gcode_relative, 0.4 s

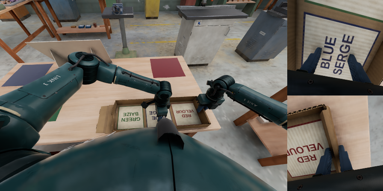R 469 -253 31, 0 2 -100, 24 -97 -2, 17. L 407 -18 15, 0 0 -100, 97 24 0, 60. Base. Head 10 52. Camera 102 14 564, 61 11 -79, 17 -98 0

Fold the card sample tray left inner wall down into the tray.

T1 G91 G1 X0.0 Y0.0 Z1.6 A0.0 B0.0 C0.0 S9.5
